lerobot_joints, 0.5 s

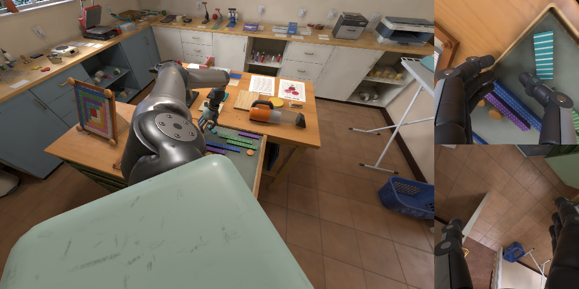R joints -3 135 20 123 -72 44 50, 390 -357 443, 0 0 -100, 0 100 0, 126, tips 0 -75 145, 23 74 147, 0 74 147, -23 74 147. L joints 55 76 -78 61 -84 -4 -112, 311 678 60, -31 4 -95, 94 -11 -31, 34, tips 0 27 145, 23 -25 147, 0 -25 147, -23 -25 147. Torso joints 867. Base. Head 64 52. Camera 85 68 728, 27 55 -79, 90 -44 0
{"right_j1.pos": -3.2, "right_j2.pos": 134.6, "right_j3.pos": 20.2, "right_j4.pos": 123.3, "right_j5.pos": -72.0, "right_j6.pos": 43.9, "right_j7.pos": 50.2, "right_grip.pos": 100, "right_thumb_x.pos": 0.0, "right_thumb_y.pos": -75.3, "right_thumb_z.pos": 145.1, "right_index_x.pos": 23.0, "right_index_y.pos": 73.6, "right_index_z.pos": 146.7, "right_middle_x.pos": 0.0, "right_middle_y.pos": 73.6, "right_middle_z.pos": 146.7, "right_ring_x.pos": -23.0, "right_ring_y.pos": 73.6, "right_ring_z.pos": 146.7, "left_j1.pos": 55.4, "left_j2.pos": 76.2, "left_j3.pos": -78.1, "left_j4.pos": 61.0, "left_j5.pos": -83.8, "left_j6.pos": -3.5, "left_j7.pos": -112.1, "left_grip.pos": 27, "left_thumb_x.pos": 0.0, "left_thumb_y.pos": 27.0, "left_thumb_z.pos": 144.8, "left_index_x.pos": 23.0, "left_index_y.pos": -25.4, "left_index_z.pos": 146.8, "left_middle_x.pos": 0.0, "left_middle_y.pos": -24.9, "left_middle_z.pos": 146.6, "left_ring_x.pos": -23.0, "left_ring_y.pos": -25.5, "left_ring_z.pos": 146.5, "t1.pos": 866.8, "forward.pos": 0.0, "left.pos": 0.0, "turn_left.pos": 0.0, "pan.pos": 63.8, "tilt.pos": 51.9}

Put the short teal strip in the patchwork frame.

{"right_j1.pos": -3.2, "right_j2.pos": 134.7, "right_j3.pos": 20.2, "right_j4.pos": 123.2, "right_j5.pos": -72.0, "right_j6.pos": 43.9, "right_j7.pos": 50.2, "right_grip.pos": 100, "right_thumb_x.pos": 0.0, "right_thumb_y.pos": -75.3, "right_thumb_z.pos": 145.1, "right_index_x.pos": 23.0, "right_index_y.pos": 73.6, "right_index_z.pos": 146.8, "right_middle_x.pos": 0.0, "right_middle_y.pos": 73.6, "right_middle_z.pos": 146.8, "right_ring_x.pos": -23.0, "right_ring_y.pos": 73.6, "right_ring_z.pos": 146.8, "left_j1.pos": 49.9, "left_j2.pos": 82.9, "left_j3.pos": -74.1, "left_j4.pos": 67.7, "left_j5.pos": -68.4, "left_j6.pos": 4.2, "left_j7.pos": -96.7, "left_grip.pos": 25, "left_thumb_x.pos": 0.0, "left_thumb_y.pos": 26.0, "left_thumb_z.pos": 144.8, "left_index_x.pos": 23.0, "left_index_y.pos": -23.9, "left_index_z.pos": 146.8, "left_middle_x.pos": 0.0, "left_middle_y.pos": -23.4, "left_middle_z.pos": 146.6, "left_ring_x.pos": -23.0, "left_ring_y.pos": -24.0, "left_ring_z.pos": 146.5, "t1.pos": 866.8, "forward.pos": -0.1, "left.pos": 0.1, "turn_left.pos": 0.0, "pan.pos": 63.7, "tilt.pos": 51.9}
